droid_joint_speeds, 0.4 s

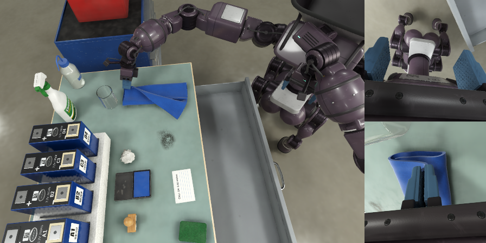R joints 98 98 -50 67 -76 64 -137, 841 -616 899, 46 9 -88, -65 -64 -41, 4. L joints 139 50 -44 124 119 -115 113, 528 42 1069, 0 0 -100, 0 -100 0, 94. Torso joints 30. Camera 1166 64 1763, -35 -35 -87, -64 76 -5

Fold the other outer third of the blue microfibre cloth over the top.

[-0.06, 0.02, 0.00, 0.01, 0.06, -0.07, -0.03, 0.67, 0.00, 0.00, 0.00, 0.00, 0.00, 0.00, 0.00, 0.00, 0.000]
